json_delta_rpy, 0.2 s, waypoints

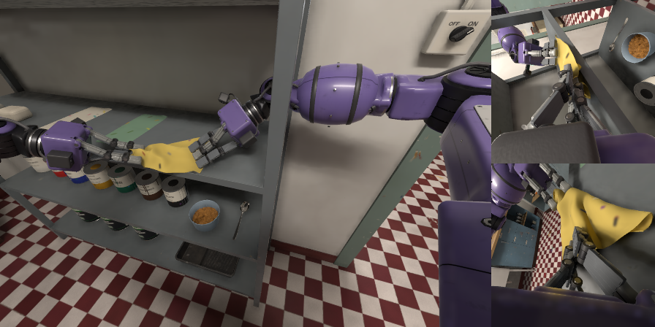R 621 -125 944, 18 82 -55, 39 -57 -72, 0. L 696 19 947, -21 -91 -36, 9 35 -93, 0. Camera 213 -42 1232, 68 -38 -62, -48 -87 0

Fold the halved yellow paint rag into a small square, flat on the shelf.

{"right": {"position": {"x": -4.0, "y": 3.9, "z": -0.4}, "rotation": {"roll": 0.0, "pitch": -0.1, "yaw": 1.3}}, "left": {"position": {"x": -2.7, "y": 5.3, "z": -0.6}, "rotation": {"roll": 0.0, "pitch": 0.0, "yaw": -0.5}}}
